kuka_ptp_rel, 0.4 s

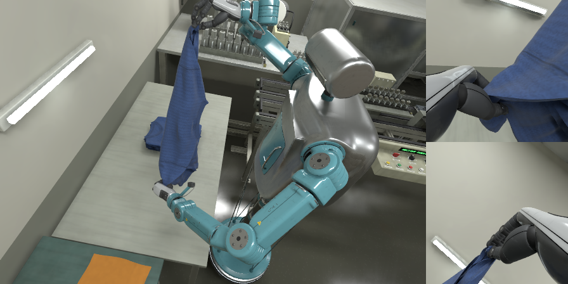R joints 111 28 -58 112 42 -90 63, 467 -63 932, 74 15 -66, 65 12 75, 0, tips 12 37 125, 22 48 125, 5 51 124. L joints 47 41 -83 76 41 5 80, 523 126 318, 10 -79 -60, -99 -4 -12, 0, tips 16 -37 125, 22 -51 126, 3 -44 124. Torso joints 623. Base. Camera 342 680 1219, 1 -69 -73, -98 -15 13

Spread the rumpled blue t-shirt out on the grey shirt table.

R: PTP_REL {A1 -5.73, A2 9.30, A3 5.76, A4 0.73, A5 3.96, A6 6.57, A7 -7.75}
L: PTP_REL {A1 4.01, A2 9.52, A3 1.29, A4 8.67, A5 -1.14, A6 -4.56, A7 -1.68}
